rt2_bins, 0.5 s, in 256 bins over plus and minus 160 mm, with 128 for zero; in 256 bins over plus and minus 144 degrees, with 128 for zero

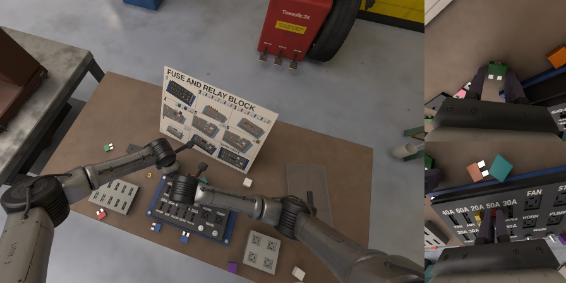R 306 51 917, 0 0 -100, -50 -87 0, 8. L 451 111 855, 0 0 -100, -98 -22 0, 39. Base. Head -11 69. Camera 215 -11 1660, 36 -7 -93, -20 -98 0

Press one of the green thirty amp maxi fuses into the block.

0 128 128 122 128 128 128 255 128 129 127 128 128 128 255 128 128 128 128 128
